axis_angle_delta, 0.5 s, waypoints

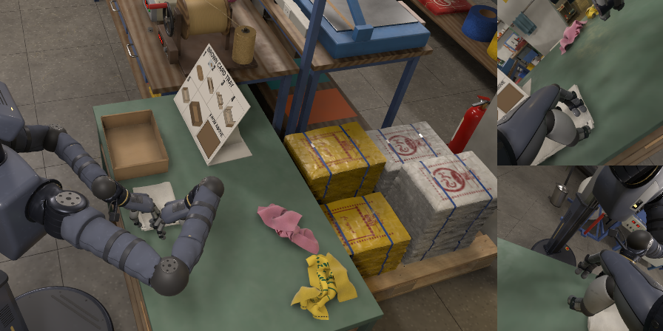R 294 -401 982, -2 2 -100, -60 80 2, 40, tips 15 19 124, 24 75 125, 6 74 125, -10 40 66, -22 39 59. L 344 -252 869, 5 -5 -100, -71 70 -7, 24, tips 15 -27 124, 24 -66 125, 6 -66 125, -10 -41 66, -22 -39 59. Base. Camera -463 -956 2270, 64 29 -72, 51 -85 11

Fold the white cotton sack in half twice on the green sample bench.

right position: 0.0 0.0 0.0; gripper: 4.0; thumb: 0.0 0.0 0.0; index: 0.1 0.0 0.1; middle: 0.0 0.0 0.0; ring: 0.0 0.0 0.0; little: 0.1 0.0 0.0
left position: 0.0 0.1 -1.1; rotation: 0.61 0.04 -0.79 0.1; gripper: 2.3; thumb: 0.0 -0.1 -0.1; index: 0.0 0.0 0.0; middle: 0.0 0.1 0.0; ring: 0.1 0.0 -0.1; little: 0.0 0.0 0.0
base: 0.0 0.0 0.0
